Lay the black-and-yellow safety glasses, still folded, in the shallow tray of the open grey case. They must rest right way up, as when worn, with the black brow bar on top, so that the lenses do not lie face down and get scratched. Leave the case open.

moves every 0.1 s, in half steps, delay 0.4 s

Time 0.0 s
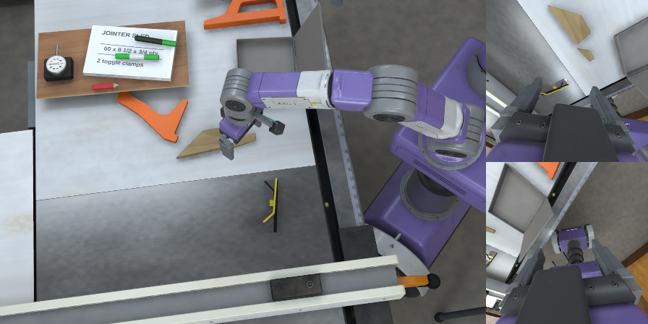C567 R555833503500600500561500579094e630766502 L490852412500600500561500579094e561772398

hold
R500506500 L500506500
R500520500e500518500 L500520500e500518500
R500536500e500536500 L500536500e500536500
R500546500e500544500 L500548500e500544500
R500548500e500542500 L500548500e498542500
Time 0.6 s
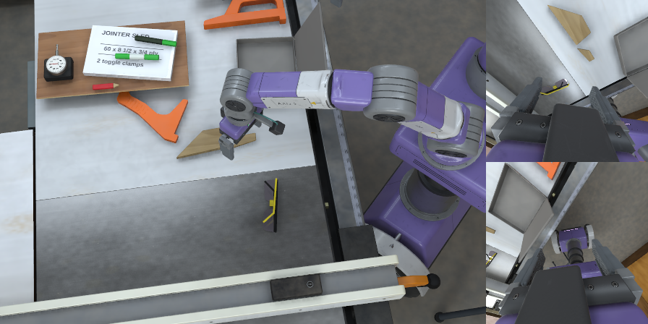C567 R555833503500600500561500579094e630766502 L490852412500600500561500579094e561772398

R500544500e500540500 L500544500e500542500
R500536500e500540500 L500534500e502540500
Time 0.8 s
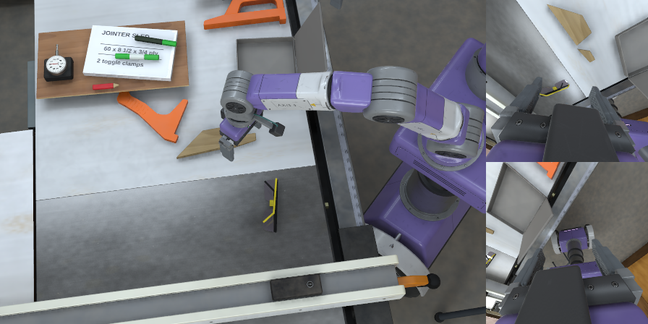C567 R555836503500600500561500579094e630767502 L490855412500600500561500579094e561774398

R500520500e502534500 L500520500e504532500
R500506500
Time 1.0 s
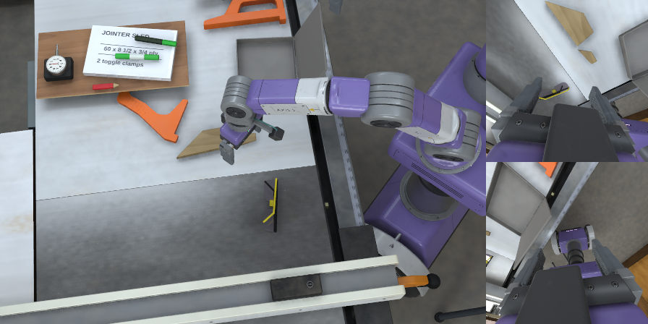C567 R555842503500600500561500579094e630772502 L490861412500600500561500579094e561779398

hold
hold
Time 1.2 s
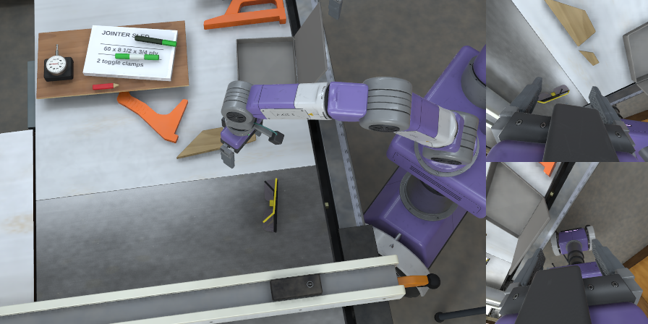C567 R555846503500600500561500579094e630777502 L490865412500600500561500579094e560783398

hold
hold
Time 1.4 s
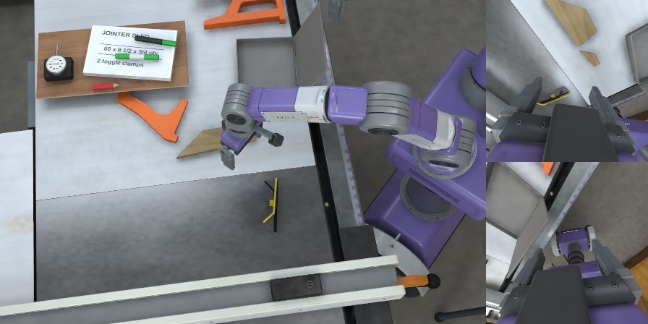C567 R555848503500600500561500579094e630781502 L490867412500600500561500579094e561787398

L508504493500510506460
L519506485499520512460
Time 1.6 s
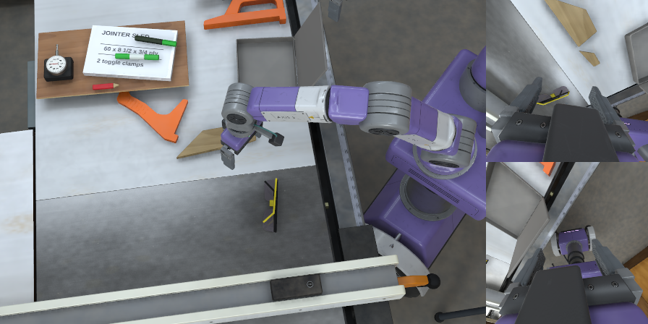C567 R555848503500600500561500579094e630781502 L490866412500600500561500579094e561787398

L528504476501528518460
L532502472501534522460
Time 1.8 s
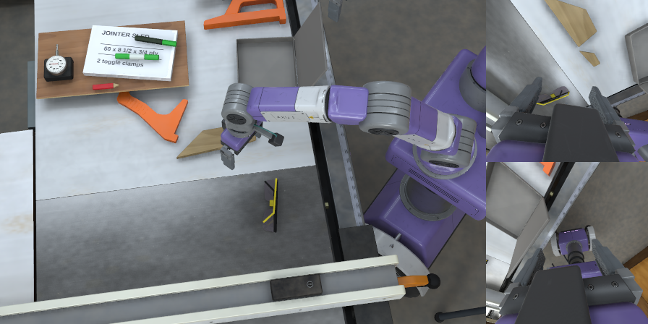C567 R555848503500600500561500579094e630781502 L490867412500600500561500579094e561787398

L534502468498540526460
L536502470496542530469
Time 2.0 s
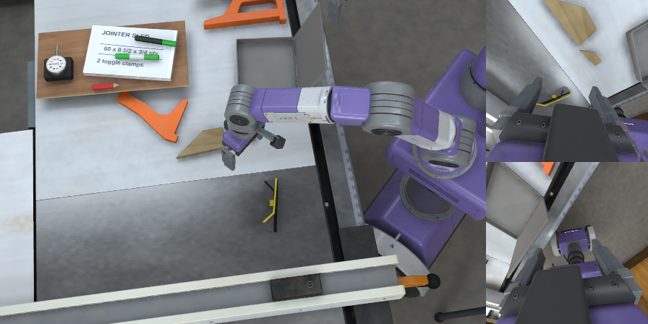C567 R555848503500600500561500579094e630781502 L491867411497600500565502576093e562786397

L538502468494540532500
L538502470492536532500
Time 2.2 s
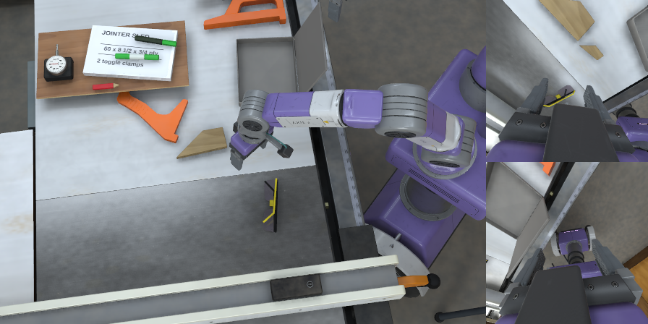C567 R555848503500600500561500579094e630781502 L495868408489599501573507568064e568783395

L534504468488534531500
L532506466486534531500
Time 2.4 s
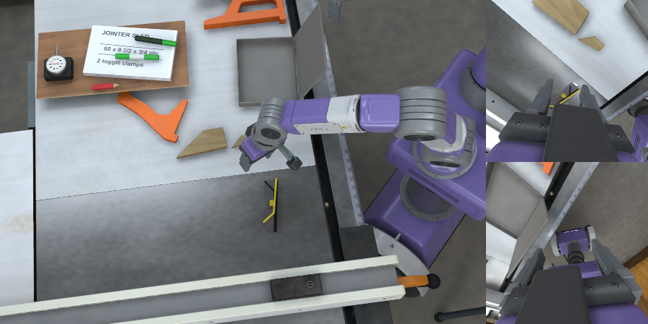C567 R555848503500600500561500579094e630781502 L498868405479598502582516555048e575780391

L532504468484532531500
L530504470482528529500
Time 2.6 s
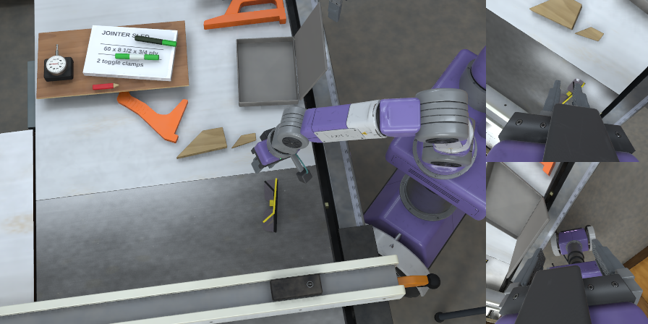C567 R555848503500600500561500579094e630781502 L503868402468595504587528542026e584777389

L528506474482524527500
L523510477484520523500
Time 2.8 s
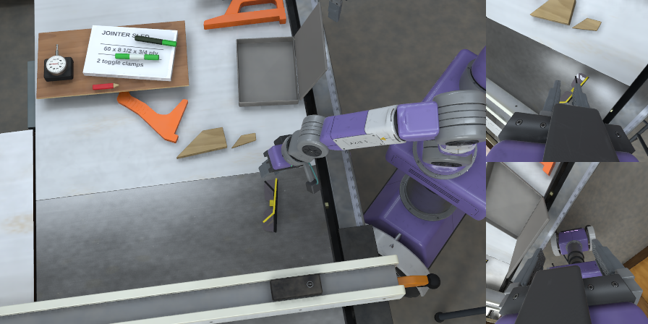C567 R555848503500600500561500579094e630781502 L506869398457590504587540529026e592775387

L517518479487516515500
L511524481491510509500
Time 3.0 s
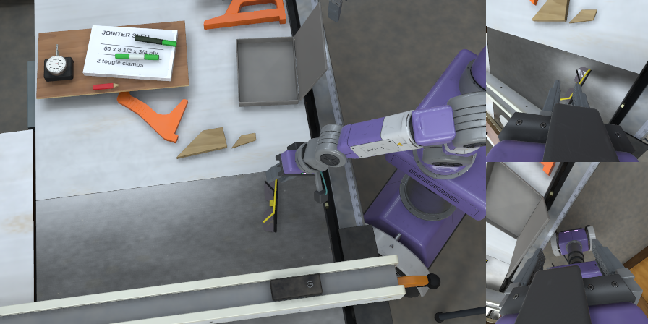C567 R555848503500600500561500579094e630781502 L510869395447585504584552515026e599775385

L505518488
hold
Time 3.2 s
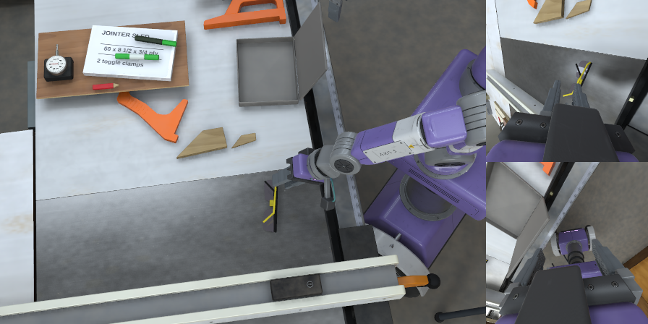C567 R556848503500600500561500579094e630781502 L513870392439579504579561504026e604774386

L502500500500500500500
hold
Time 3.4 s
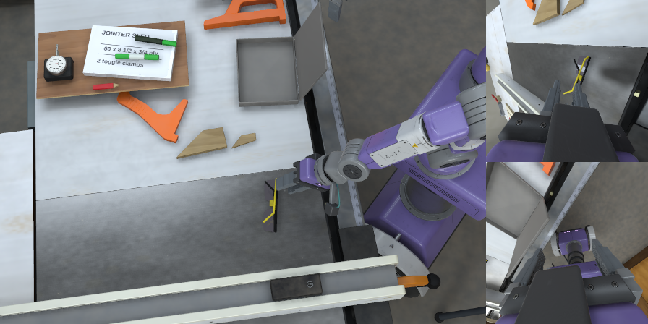C567 R556848503500600500561500579094e630781502 L515872390436576504576565497026e604773389

L498502500
L494518504
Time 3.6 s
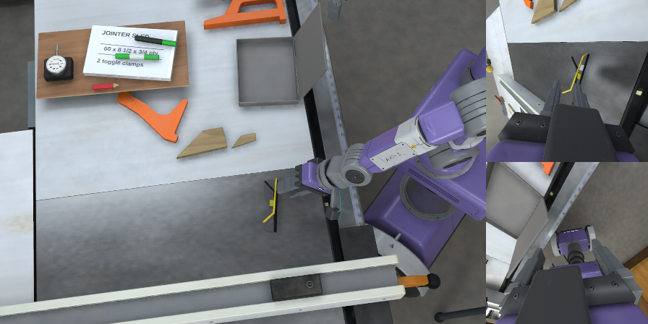C567 R555848503500600500561500579094e630781502 L515874389435576504575566496026e602773391

L490536505
L486546505
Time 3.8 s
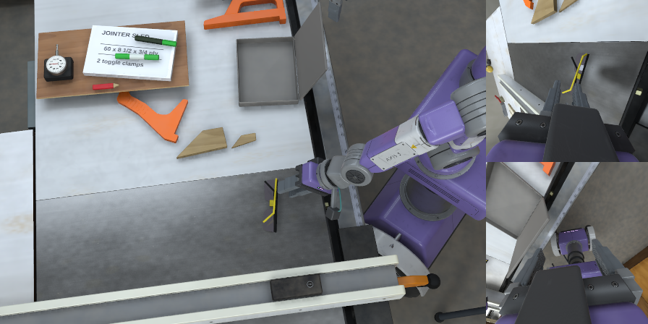C567 R556848503500600500561500579094e630781502 L515874389435575504575566496026e602773391

L484548507
L484544505498498502500
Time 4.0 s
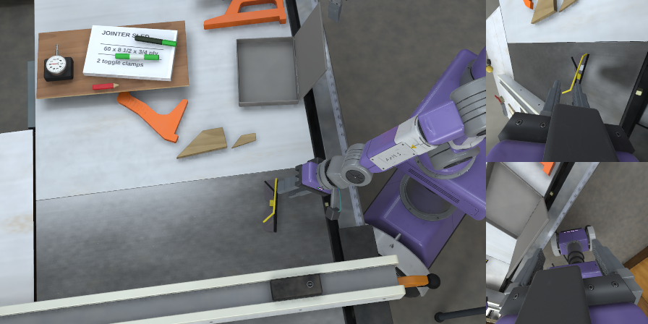C567 R556848503500600500561500579094e630781502 L515874389434575504575566496026e602773391

L484536505
L484528503500500500500
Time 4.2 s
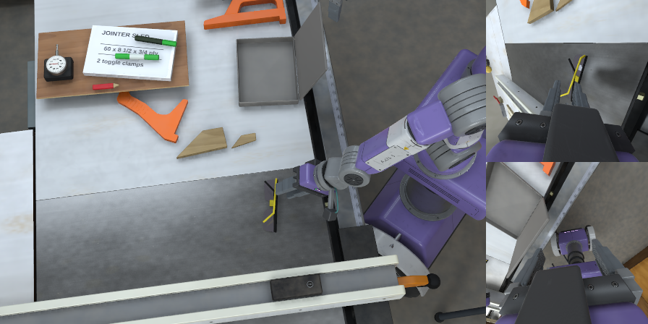C567 R555848503500600500561500579094e630781502 L514879389435576504576565496026e597773392

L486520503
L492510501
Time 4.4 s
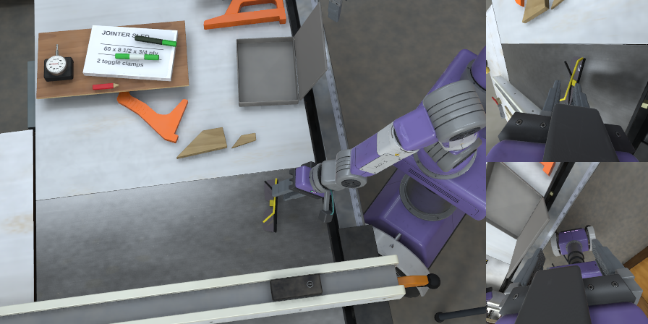C567 R555848503500600500561500579094e630781502 L512884390435576504575566496026e590775390

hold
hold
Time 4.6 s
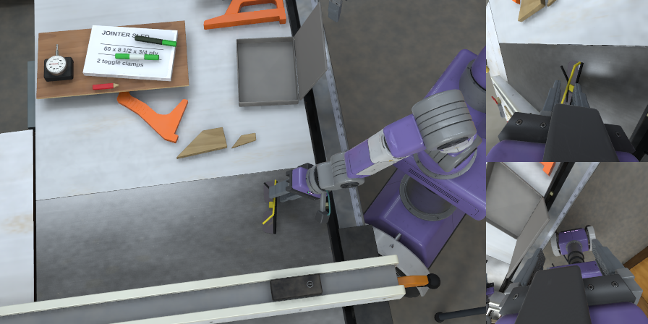C567 R555848503500600500561500579094e630781502 L510888391434575503575566496026e585777387

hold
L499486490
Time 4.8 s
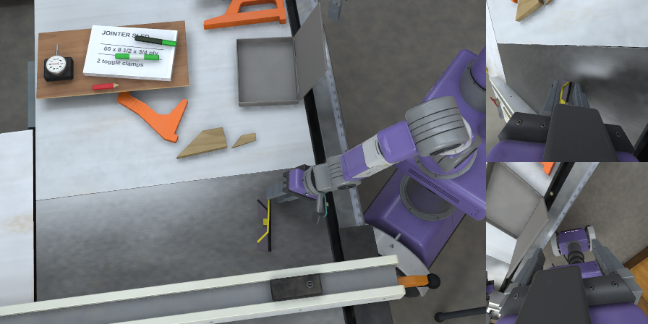C567 R555848503500600500561500579094e630781502 L508890391434575503575566496026e582779384

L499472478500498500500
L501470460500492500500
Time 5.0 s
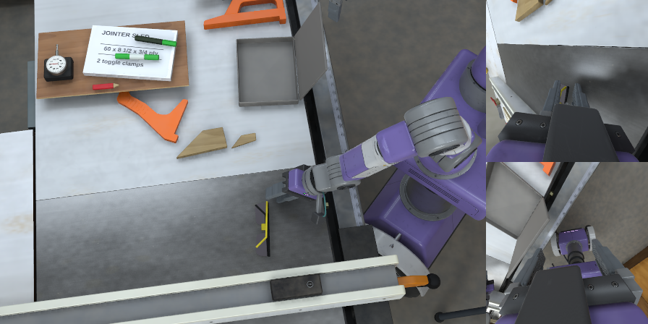C567 R555848503500600500561500579094e630781502 L508890391434575503575566496026e582780384

L502478444500490500500
L498490438500490500500
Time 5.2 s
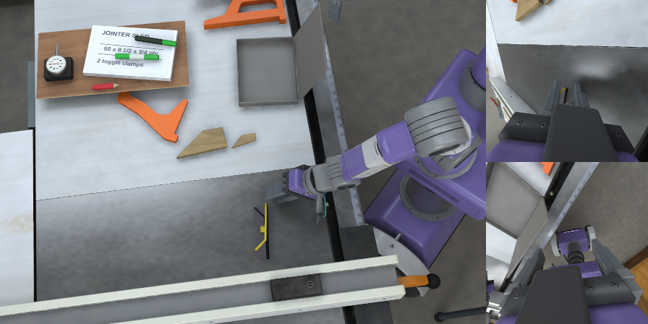C567 R555848503500600500561500579094e630781502 L508890391434575503575566496026e582779384

L492500443500490500500
L484516465500492500500
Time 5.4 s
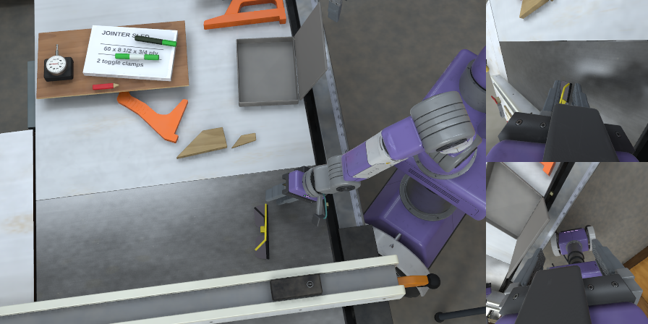C567 R555848503500600500561500579094e630781502 L508886388434575502575566497026e584778386

L479528485500494500500
L480528495
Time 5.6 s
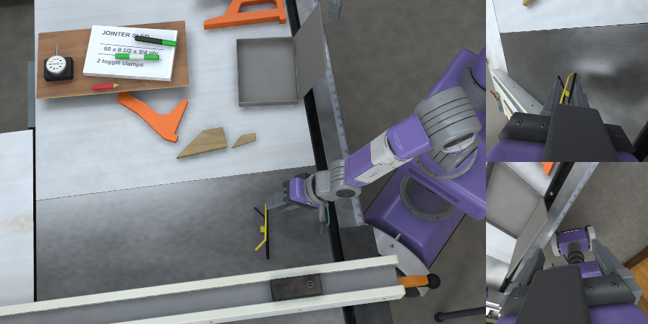C567 R555848503500600500561500579094e630781502 L508884381434575500575566500026e587777387

L484520499
L492510499
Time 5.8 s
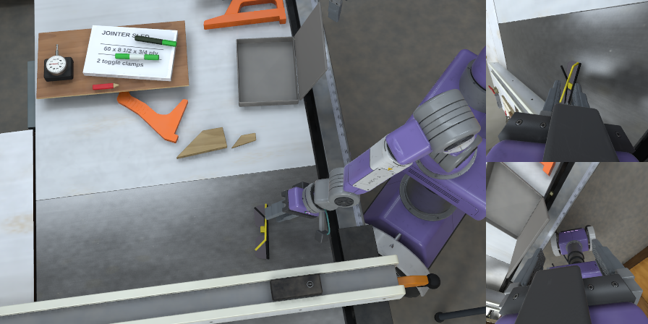C567 R556848503500600500561500579094e630781502 L507885375434575497575566503026e586777386

L498504500
hold
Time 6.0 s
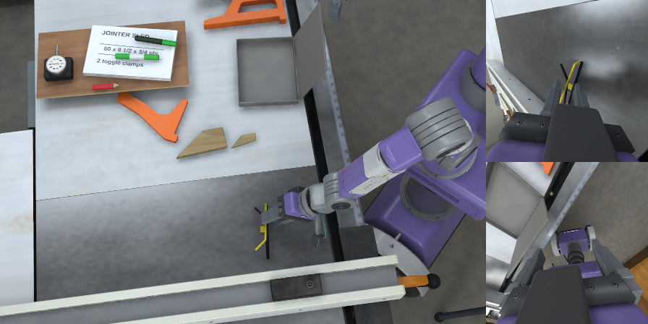C567 R555848503500600500561500579094e630781502 L505888374434575496575566505026e583779383

hold
L500500500500500498480
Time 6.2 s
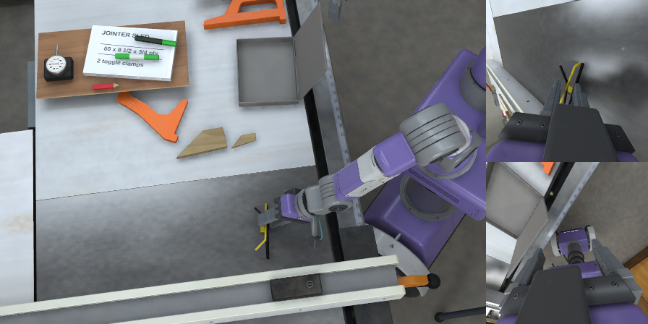C567 R555848503500600500561500579094e630781502 L503890374434575496575566505026e580781381

hold
hold
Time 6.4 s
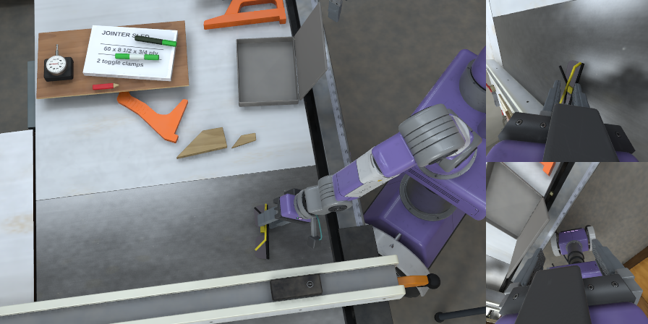C567 R555848503500600500561500579094e630781502 L503890374434575496575566504026e580782381

hold
hold
hold
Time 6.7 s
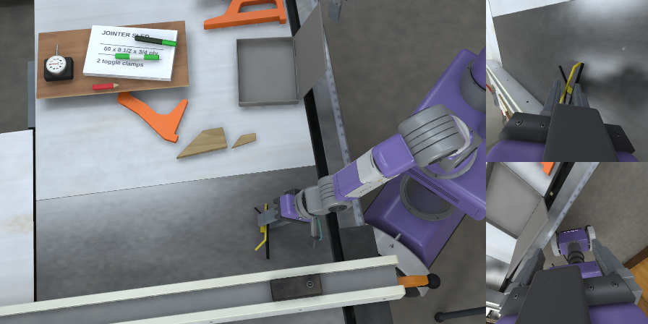C567 R555848503500600500561500579094e630781502 L503890374435576496576565505026e580782381

hold
L500500500500500500497
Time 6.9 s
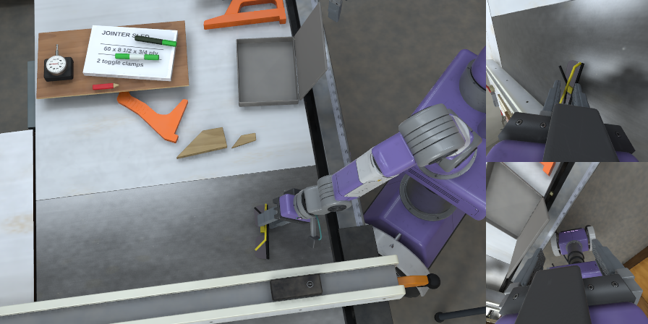C567 R555848503500600500561500579094e630781502 L503890374435576496576565505023e580782381

hold
hold
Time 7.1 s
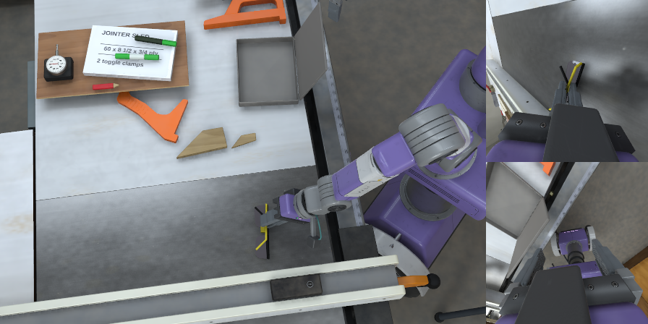C567 R555848503500600500561500579094e630781502 L503890374435576496576565504008e580781381

L497478508
L497456516500498498500
L500450524503496490500
L502454528507492484500
L502454532509492481500
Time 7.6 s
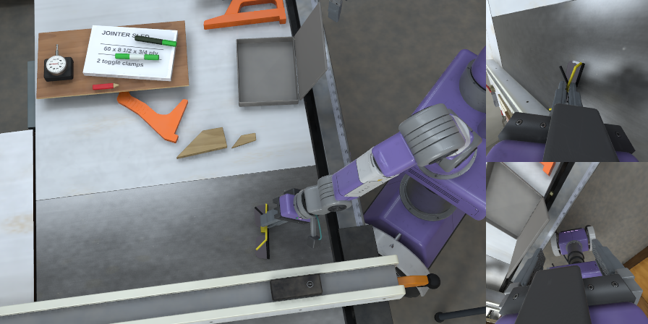C567 R555848503500600500561500579094e630781502 L503890374435576496576565504008e580781381

L500458556512490473500
L498462586514484465500
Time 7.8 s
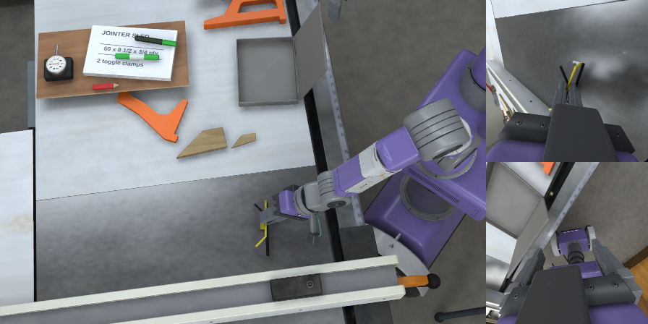C567 R555848503500600500561500579094e630781502 L503885376435576496576565505008e583779384

L498474600515480461500
L497486610517482461500
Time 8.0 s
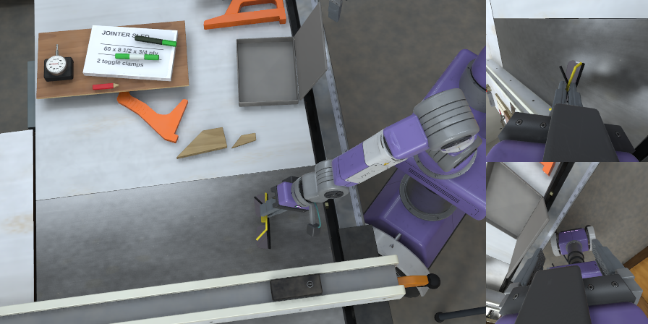C567 R556848503500600500561500579094e630781502 L503880379440580496579560509008e587777387

L497496612519484459500
L497500612519482459500e421536487
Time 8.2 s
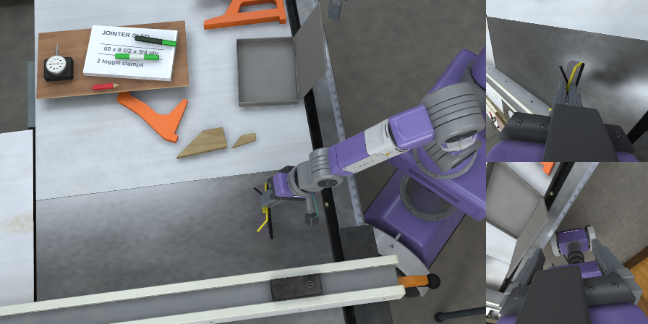C567 R556848503500600500561500579094e630781502 L503876385448586498585552514008e589775390

L499502610517482459500
L503502612517484459500
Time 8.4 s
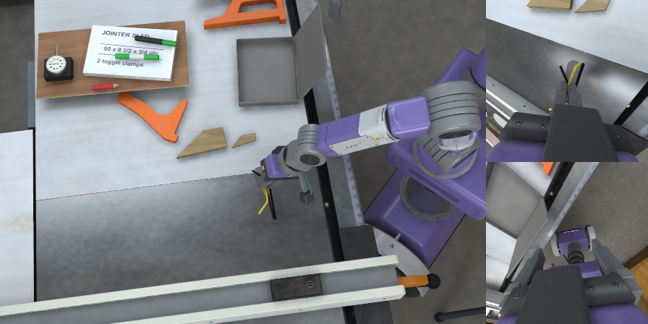C567 R556848503500600500561500579094e630781502 L503872396461592499590538523008e587776390

L505502611517484461500
L505498617517482461500
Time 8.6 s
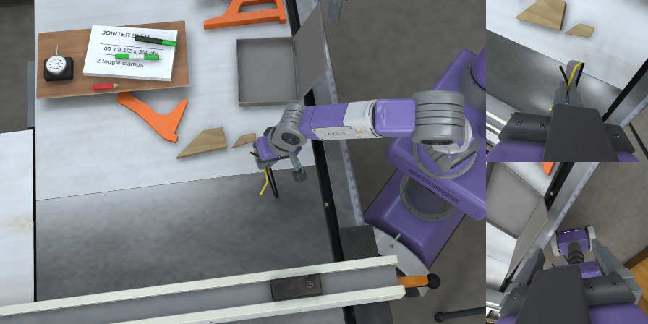C567 R556848503500600500561500579094e630781502 L503871408476597504592522531008e580779387

L503498616519482461500
L499500614519482461500
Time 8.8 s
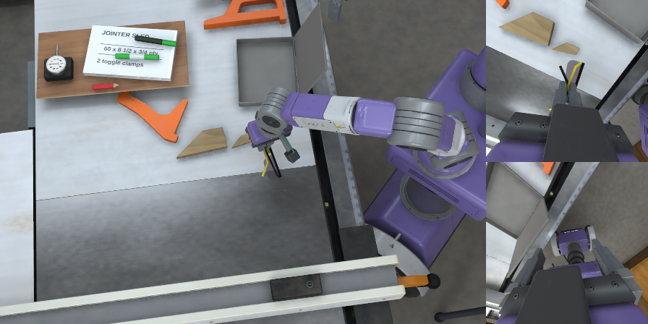C567 R555848503500600500561500579094e630781502 L502871420491599509592505539008e571783387

L497502610519482459500
L495504608517484461500
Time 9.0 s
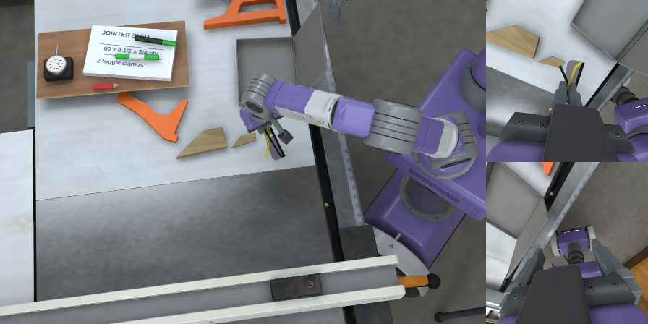C567 R555848503500600500561500579094e630781502 L503872432505599515589489544008e561789389

L495512602516484465500
L496520594516486467500
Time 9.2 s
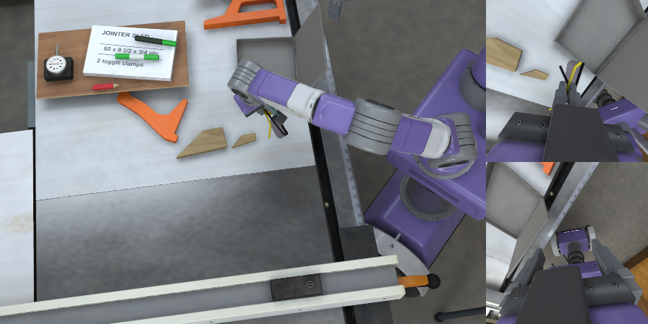C567 R555848503500600500561500579094e630781502 L503871446518596522583473549008e553795393

L495530576514488471500
L494540558512488477500
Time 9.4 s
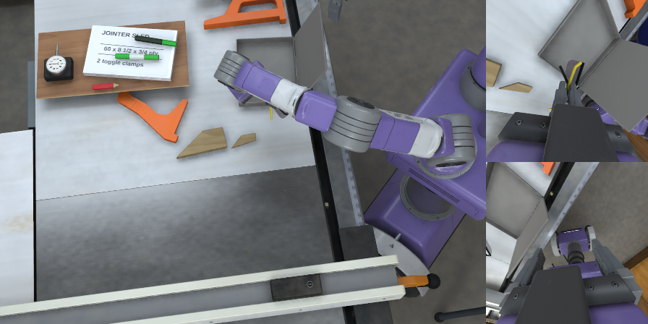C567 R555848503500600500561500579094e630781502 L503871458531590530574457552008e545803398

L498542536507492484500
L499538518505496492500
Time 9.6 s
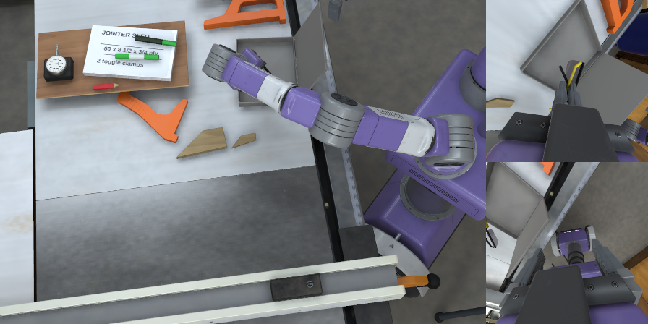C567 R555848503500600500561500579094e630781502 L502872469541583537564444553008e539812405

L499524508
hold
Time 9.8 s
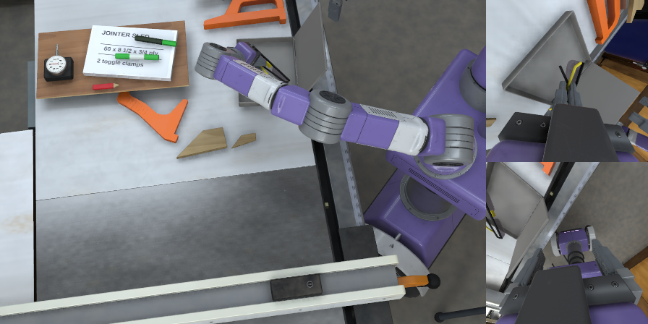C567 R555848503500600500561500579094e630781502 L502876478549576543554435553008e534820411

hold
hold
